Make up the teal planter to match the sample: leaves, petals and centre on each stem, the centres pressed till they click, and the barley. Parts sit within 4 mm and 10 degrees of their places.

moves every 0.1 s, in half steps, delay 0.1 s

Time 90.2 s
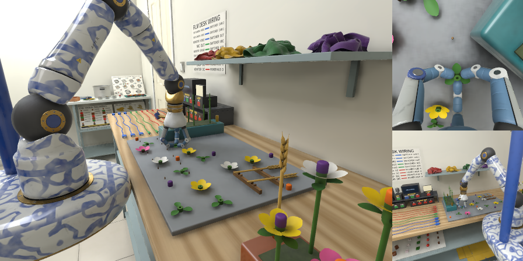C516 R478576465497600508588499548012t500486632i512507633m488507632e445457414

Rt500504500i496497500m503498501
Rt500500499i498499499m501500500
Rt500501498i496498496m502499498
hold
hold
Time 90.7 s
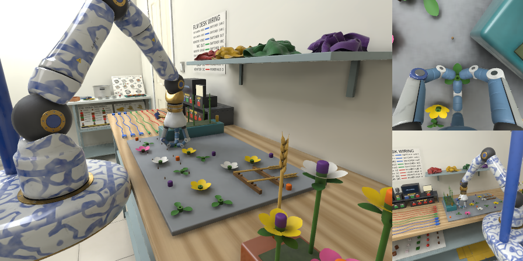C516 R478576465497600508588499548009t500487632i510506632m489506631e445458414

Ri498499498
R500492500
R500474498500498500500
R492450498500494500500
R478428500500486500500
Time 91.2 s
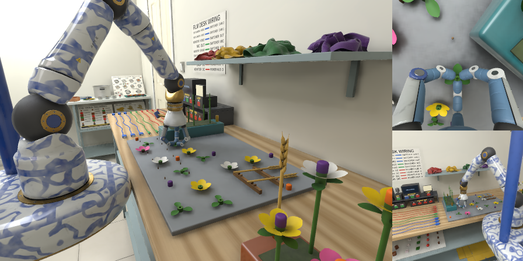C516 R478572465497600508587499549010t500487632i511506632m489506631e443455411

R462414504500480500500
R450412513500474500500
R444416523498470500500
R446418535498466502500
R457420549498464502500
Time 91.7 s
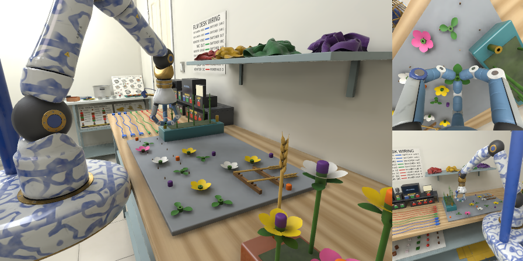C516 R466549469496600507574498567010t500487632i511506632m489506631e433448402

R469426562498464502500
R487436574500464502500
R505444586500462502500
R525458592500464502500
R541480591500468500500
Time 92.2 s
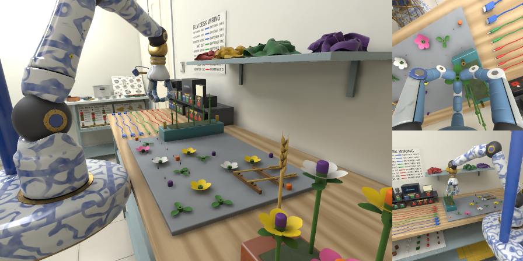C516 R461530487493600504546499589010t500487632i511506632m489506631e437454413

R549504581502474500500
R543532561502480500500
R530546538502486500500
R514546518
R504536506502498500500
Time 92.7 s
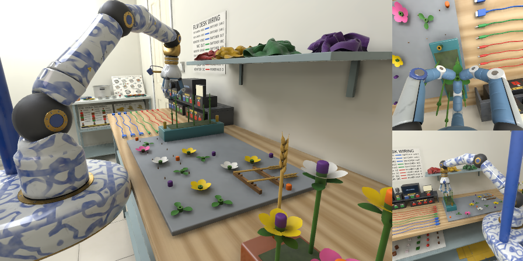C516 R471536504492600503528500596010t500487632i511506632m489506631e446468427

R502526500
R502516500
R500506500
R500502500
hold
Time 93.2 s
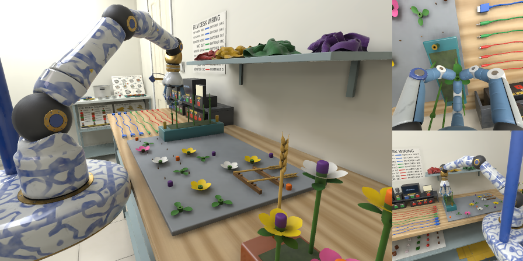C516 R471541504492600503527499596010t500487632i511506632m489506631e446469428

Ri498499500m503498499
hold
hold
R498502498500496500500
R498504498498486498500
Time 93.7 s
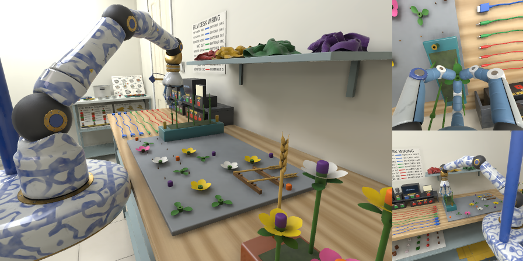C516 R471541504492600503526499596009t500487632i511506633m489506632e446468427

R498506498496480496500
R496506498496478496500e490502508
R496508496498482498500
R496510498498490498500
R500510498i498498498m502499498
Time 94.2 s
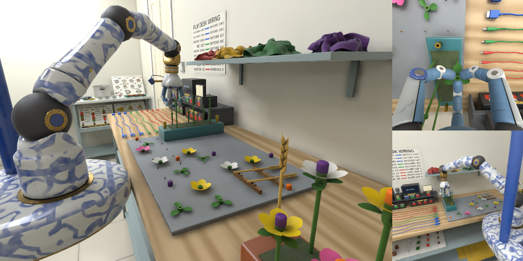C516 R471543503494600500511501599009t500487632i511506633m489506632e445469429

R500510500
R500510500
R500512500
R500510500
R500510498
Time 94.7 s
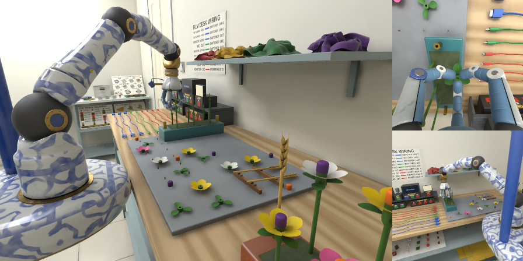C516 R471546503495600499510501599009t500487632i511506632m489506631e445470429

R500510498
R500510500
R500510500
R500510500
R500508500
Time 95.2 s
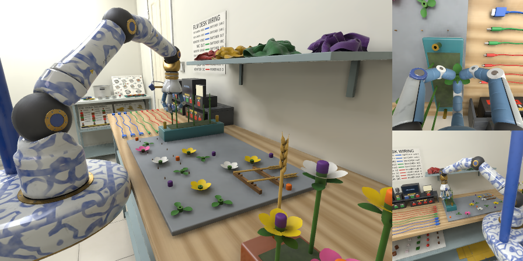C516 R471549503495600499511501599009t500487632i511506632m489506631e445470430

hold
hold
Rt500501500i498499499
Ri499500500m501500500
Rt500499500i501500500m499500500
